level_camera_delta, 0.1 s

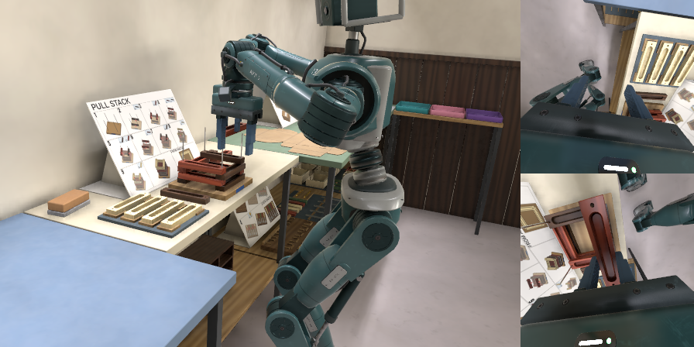R -70 288 1358, -1 100 0, 92 1 -38, 30. L -42 268 1041, 0 100 0, -87 0 49, 66. Base. Camera 493, 2 30 95, 100 -6 0

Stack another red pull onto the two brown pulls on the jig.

R502508497500500500490 L500500500 B500500500
